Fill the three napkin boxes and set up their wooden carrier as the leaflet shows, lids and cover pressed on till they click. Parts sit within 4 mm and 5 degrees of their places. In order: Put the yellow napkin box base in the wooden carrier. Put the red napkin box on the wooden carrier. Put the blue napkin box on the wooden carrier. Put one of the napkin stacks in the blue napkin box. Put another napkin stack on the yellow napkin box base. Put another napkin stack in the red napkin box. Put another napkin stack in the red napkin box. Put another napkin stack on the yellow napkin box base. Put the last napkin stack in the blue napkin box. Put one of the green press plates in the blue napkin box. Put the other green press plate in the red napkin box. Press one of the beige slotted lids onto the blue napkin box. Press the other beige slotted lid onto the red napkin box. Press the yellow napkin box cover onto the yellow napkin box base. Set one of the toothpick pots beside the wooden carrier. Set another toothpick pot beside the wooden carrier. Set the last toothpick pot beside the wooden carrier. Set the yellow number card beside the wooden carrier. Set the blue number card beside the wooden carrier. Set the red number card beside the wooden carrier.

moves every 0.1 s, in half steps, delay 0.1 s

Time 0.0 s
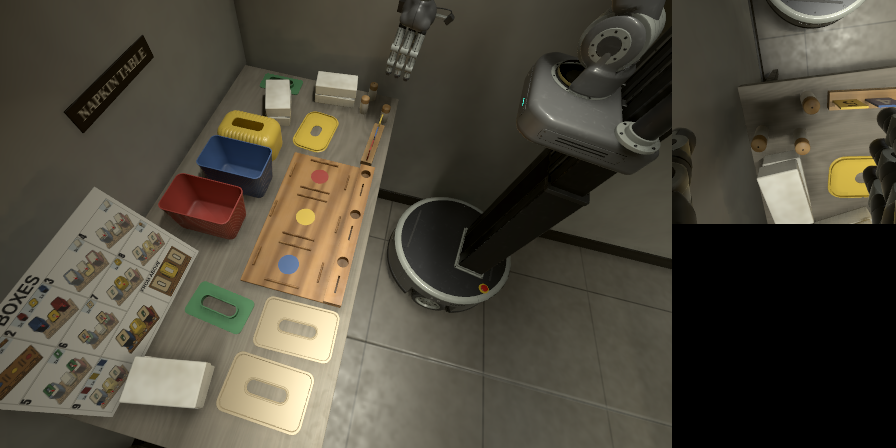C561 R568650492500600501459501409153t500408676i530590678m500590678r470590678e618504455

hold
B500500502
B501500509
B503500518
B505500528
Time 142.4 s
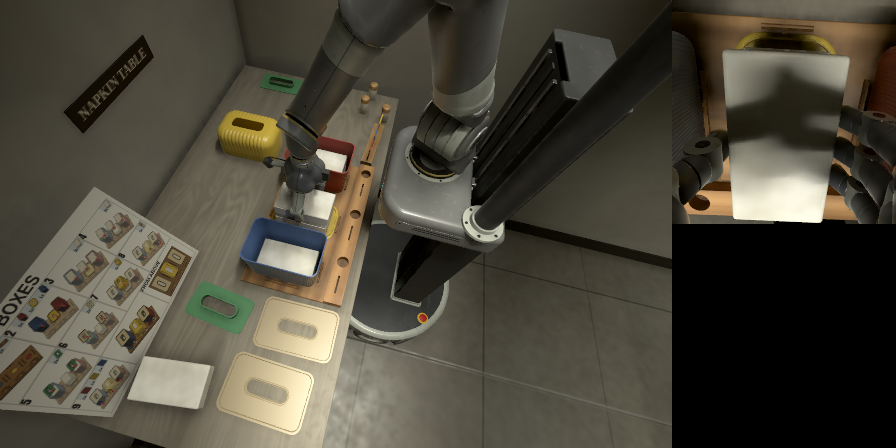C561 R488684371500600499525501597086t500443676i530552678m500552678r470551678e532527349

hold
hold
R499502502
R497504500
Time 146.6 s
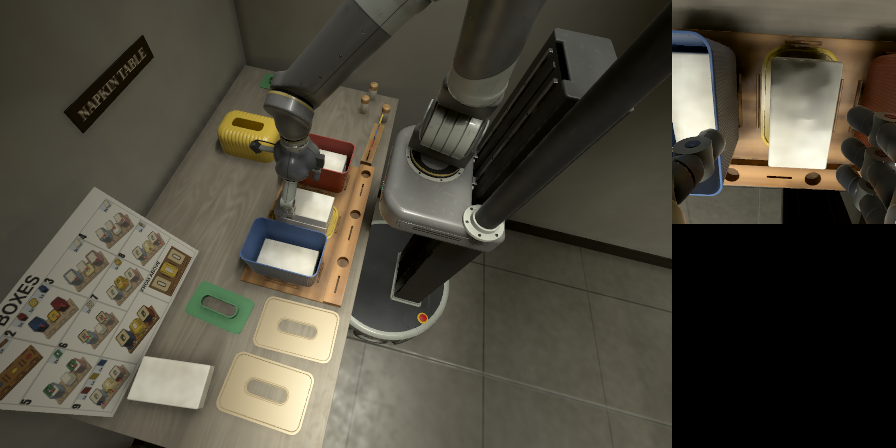C561 R480664360500600499524501597106t500434676i530563678m500563678r470563678e547522350

R446502413500496500500
R446504413
R444506412497498500500
R443504413497496500500e473536442
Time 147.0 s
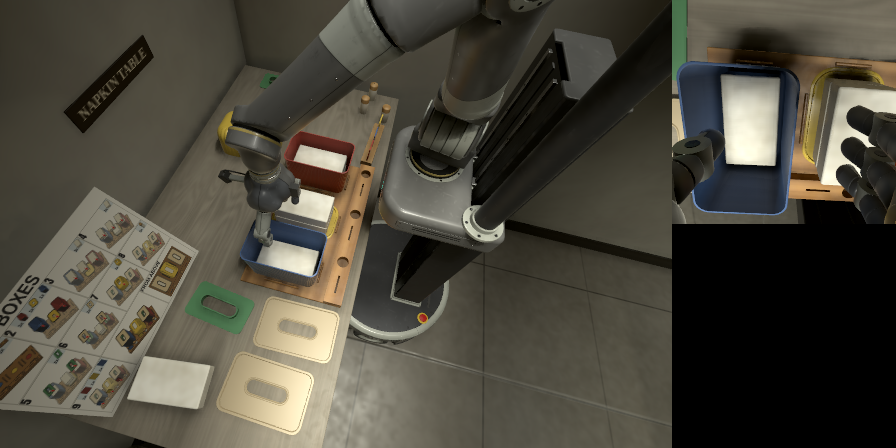C561 R468665340500600500522500598106t500434676i530563678m500563678r470563678e540529336

R443504413499496502500
R442506408
R442506408499498502500
R444504412499496502500
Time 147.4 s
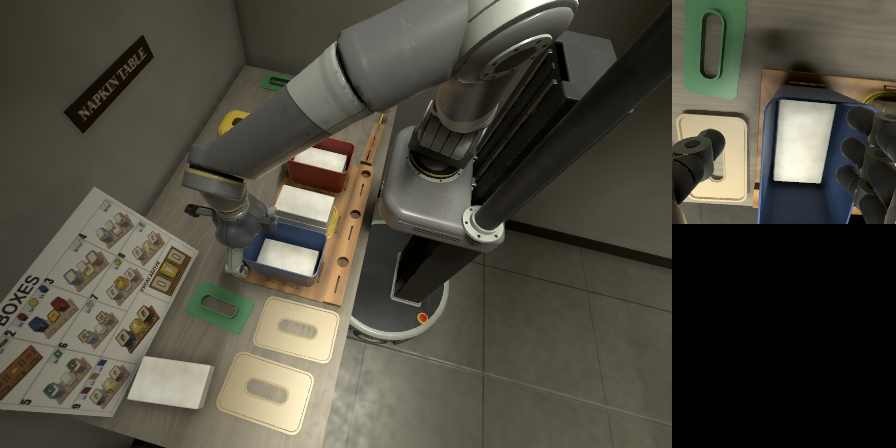C561 R455666320500600500520500598106t500434676i530563678m500563678r470563678e534539323

R444502415
R443502413496498502500
R443504413496496502500
R444504412499496502500
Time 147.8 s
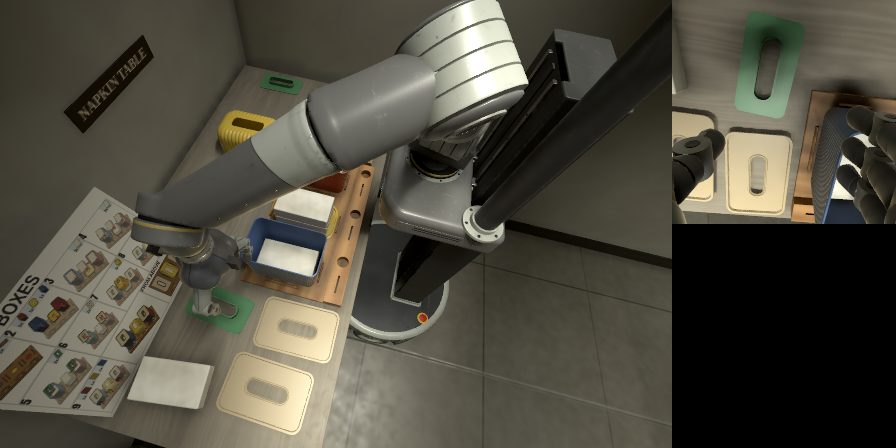C561 R443667300500600499518501598106t500434676i530563678m500563678r470563678e527550314

R444502412
R447502412499498502500
R444504415499496502500
R443504416
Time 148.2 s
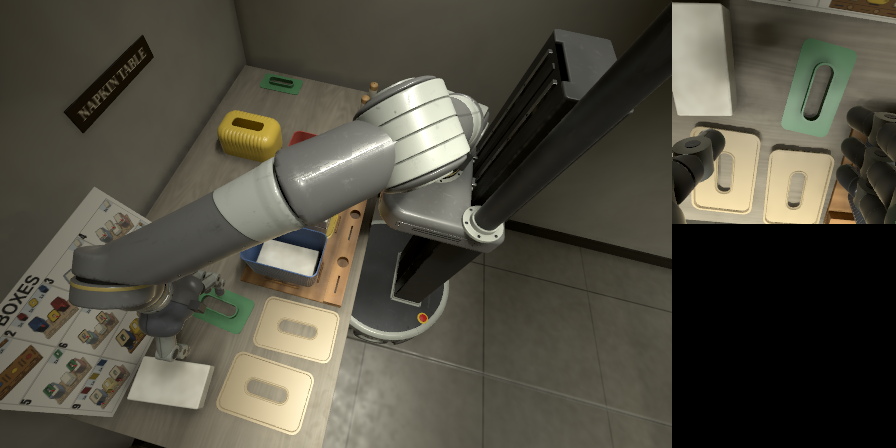C561 R431667280501600500516500599106t500434676i530563678m500563678r470563678e517565308

R448508426496498502500
R457516436496498502500
R461520445
R467534453499498502500
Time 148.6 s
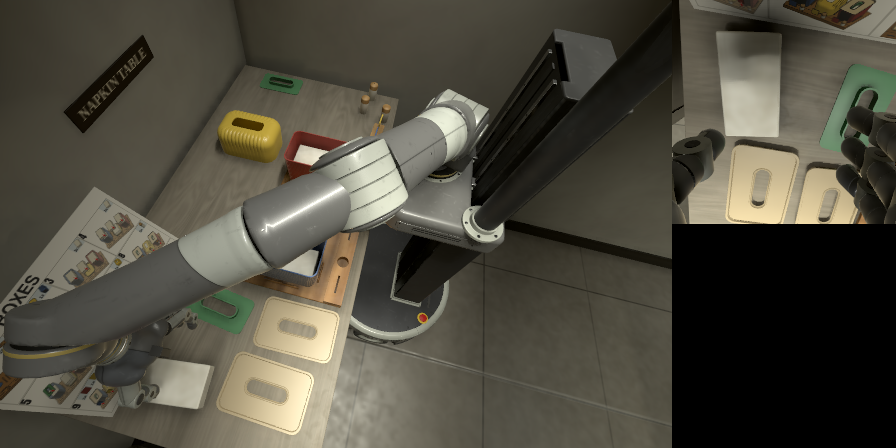C561 R421670264501600500514500599106t500434676i530563678m500563678r470563678e505584307

R473552464
R480564472
R486576483
R492584493
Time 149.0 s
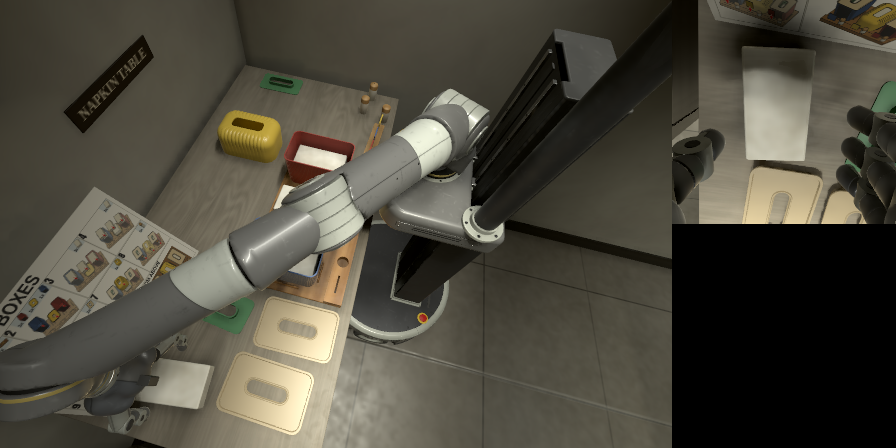C561 R416682256500600500513500599106t500434676i530563678m500563678r470563678e497605310

R497576497
R497560500
R496542502
R499530502
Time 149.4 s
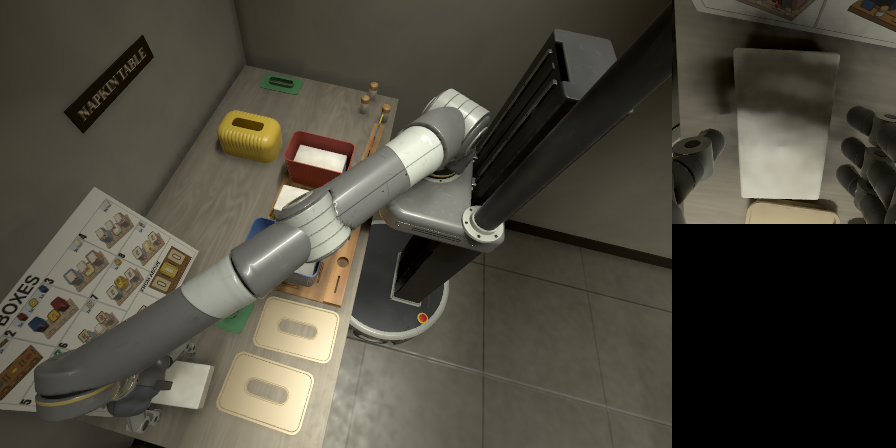C561 R415698256500600500513500599106t500434676i530563678m500563678r470563678e495614311

R500516500
hold
hold
hold
hold
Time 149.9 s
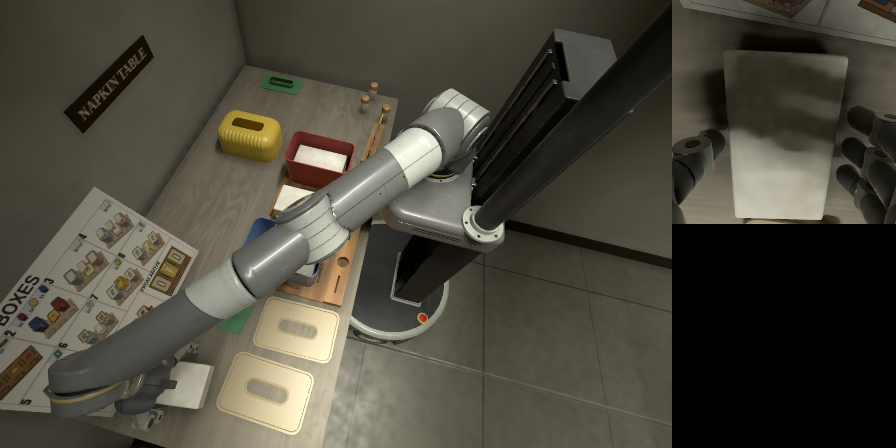C561 R415701256500600499513501599106t500434676i530563678m500563678r470563678e495615311

Rt500505500i500496500m500496500r500495500
Ri500495500m500495500
Ri500495500m500495500r500495500
Rt500503500i500495500m500495500r500495500
Ri500495500m500495500r500495500
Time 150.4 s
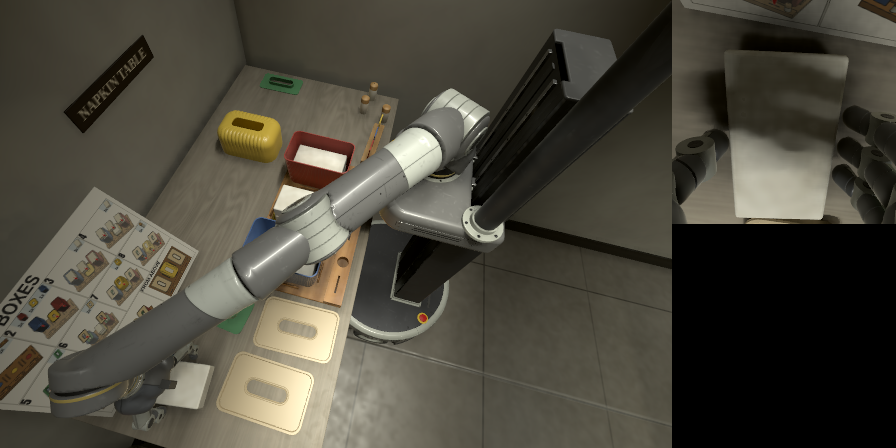C561 R415701256500600499513501599097t500439676i530558678m500558678r470558678e495615311

Rt500502500i500495500m500495500r500495500
Rt500503500i500495500m500495500r500495500
Rt500504500i500495500m500495500r500495500
Rt500504500i500495500m500495500r500495500
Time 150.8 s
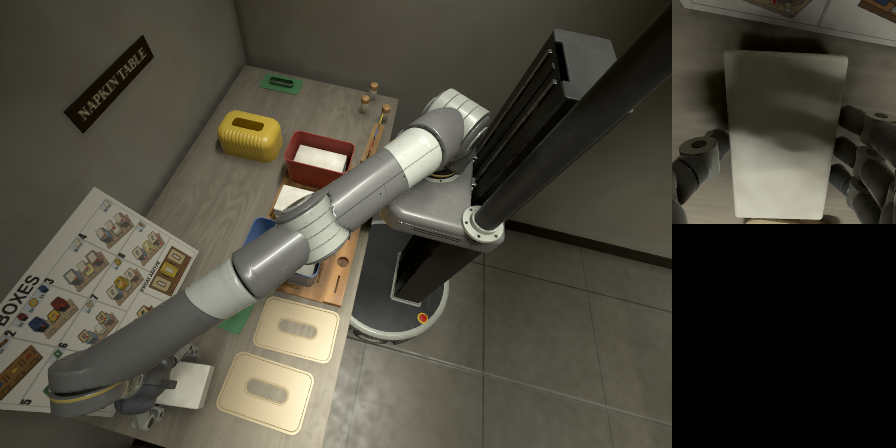C561 R415701256500600499513501599090t500440676i530553678m500553678r470553678e495615311

Rt500499500i500499500m500499500r500500501
Rt500504500i500499500m500499500r500499500
Rt500508500i500497500m500497500r500497500
Rt500512500i500495500m500495500r500494500
hold
Ri500494500m500494500r500494500
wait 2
R502484501
R504466501
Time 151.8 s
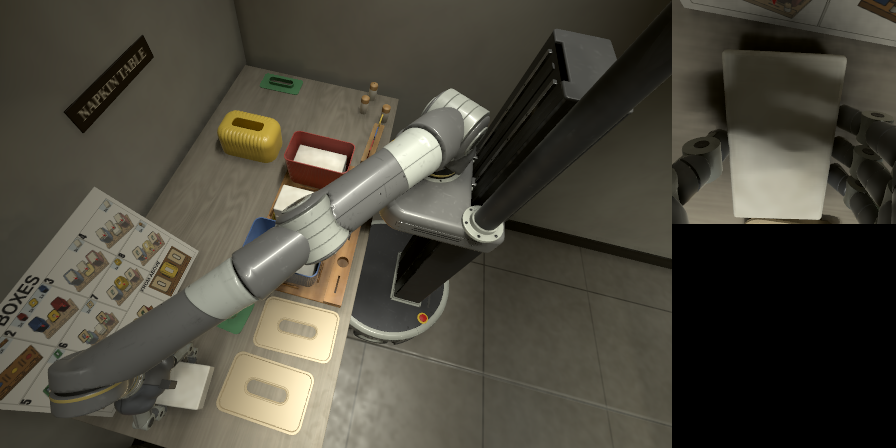C561 R415701256500600499513501599086t500442676i530551678m500551678r470551678e496613310

R506446502
R508432507
R515418516500498500500
R526412528e548392481
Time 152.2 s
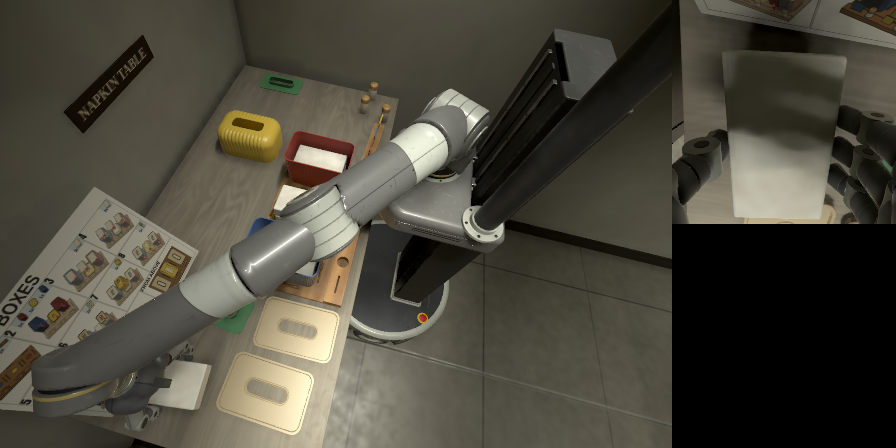C561 R416688257500600499513501599086t500442676i530551678m500551678r470551678e501596307

R537426540
R542446549
R548460558
R556468567
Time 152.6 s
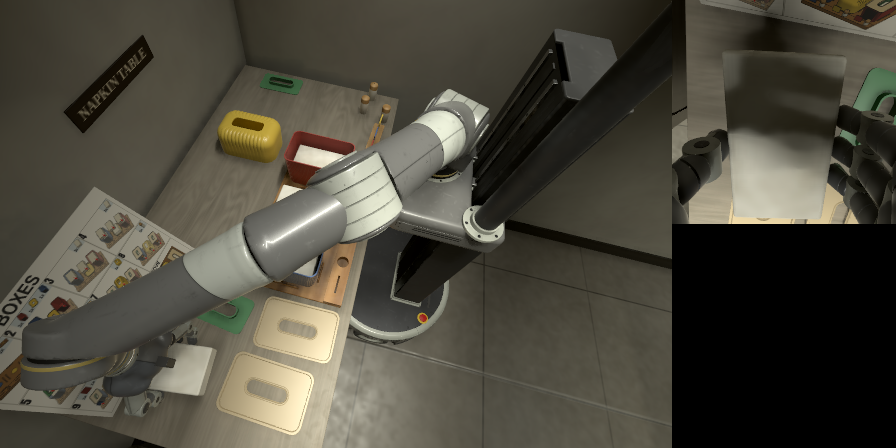C561 R425673266499600498512502599086t500442676i530551678m500551678r470551678e514573306

R561472574
R561470579
R561470582
R564474582
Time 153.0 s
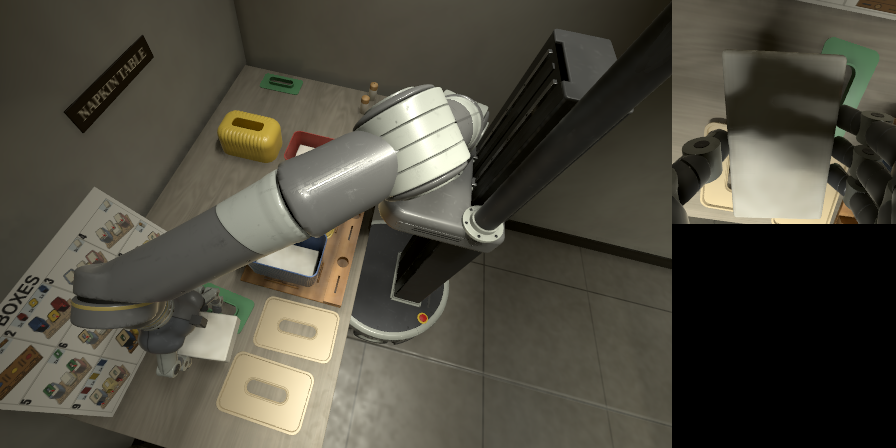C561 R436668280499600498512502599086t500442676i530551678m500551678r470551678e523558309

R564476582501502498500
R564478582501504498500
R564480582504504498500
R564486582504506498500
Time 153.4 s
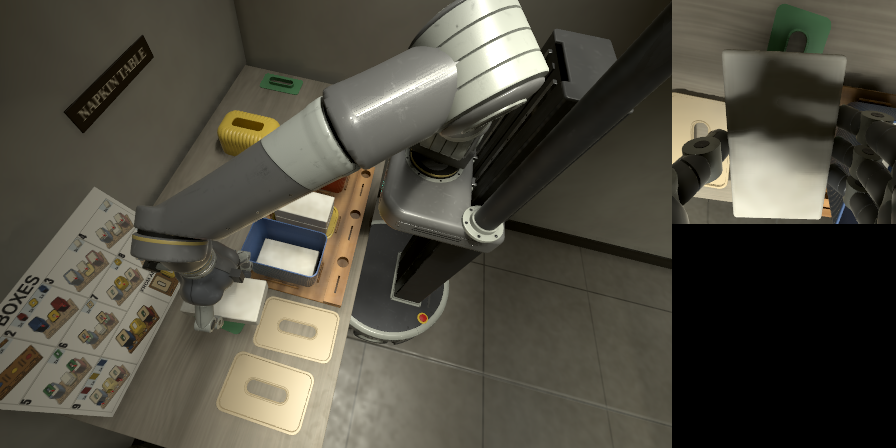C561 R453662301499600497514503599086t500442676i530551678m500551678r470551678e537538321

R563492583501508498500e543456542
R561496585501508498500
R561496582501508498500
R559498578503508500500
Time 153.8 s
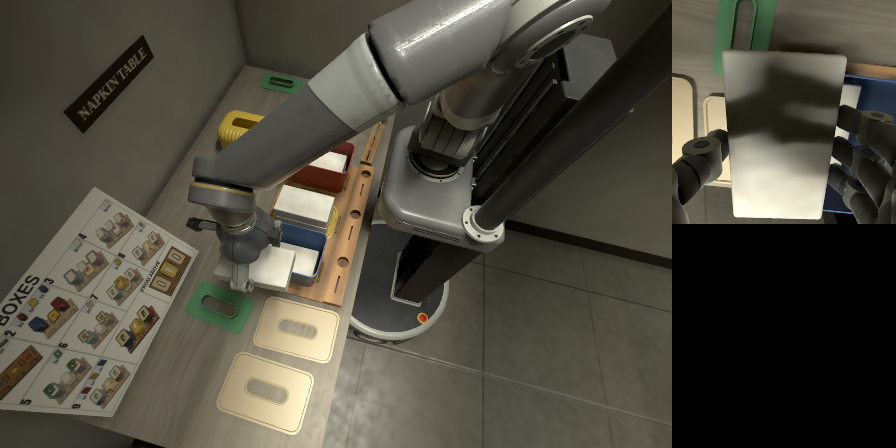C561 R467660319499600498519503598086t500442676i530551678m500551678r470551678e546528333

R549508566503508500500
R531528543
R516540522503502497500
R505536507
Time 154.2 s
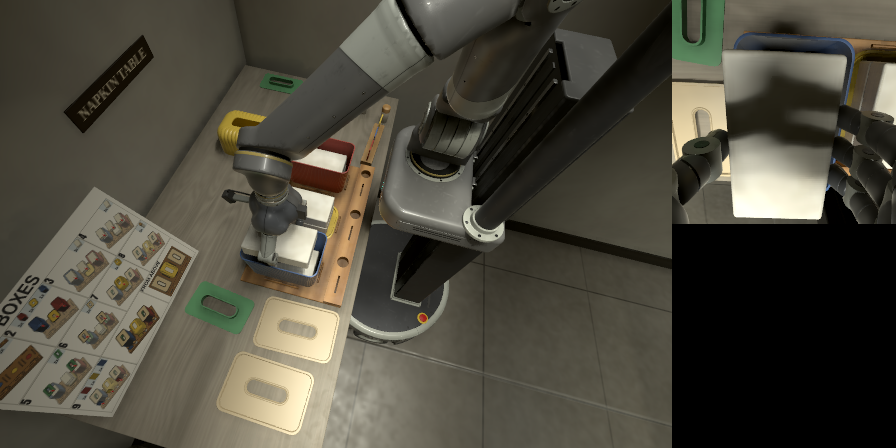C561 R476664331499600498524502597086t500442676i530551678m500551678r470551678e547526337

R500524503
R502510501
hold
hold
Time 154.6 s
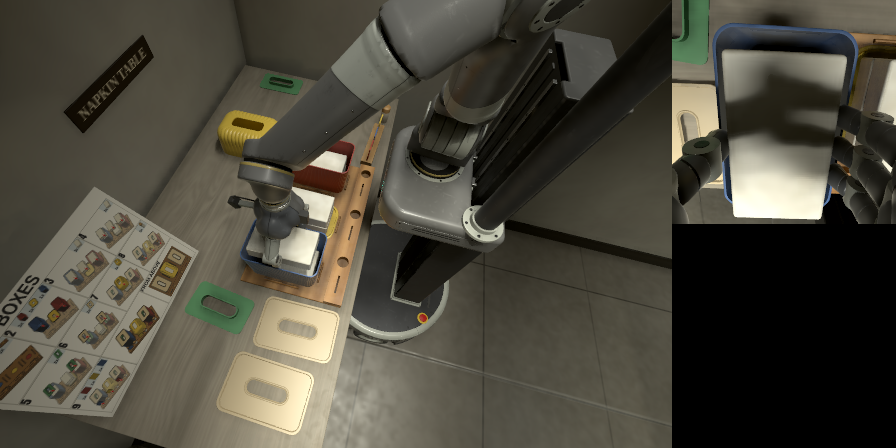C561 R477669332500600499524501597086t500442676i530551678m500551678r470551678e546527335

hold
R500502500
R500504500
R500506500500502500500
R501506498
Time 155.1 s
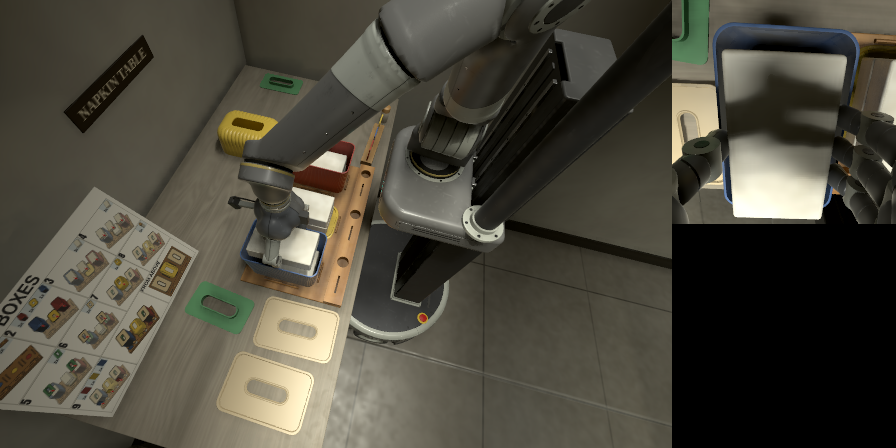C561 R477669332500600499524501597086t500442676i530551678m500551678r470551678e545528335

R501504498
R501502498
R500502500
hold
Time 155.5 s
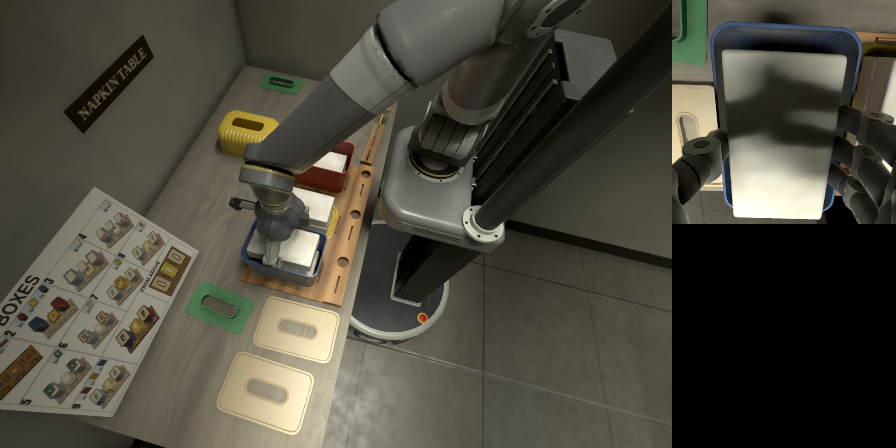C561 R477671331500600499525501597086t500442676i530551678m500551678r470551678e545528334

hold
Rt500509500i500495500m500495500r500495500
Rt500504500i500498500m500498500r500498500
Rt500499500i500501500m500501500r500501500
Rt500498500i500502500m500502500r500502500
Rt500497500i500503500m500503500r500503500
Rt500496500i500504500m500504500r500504500
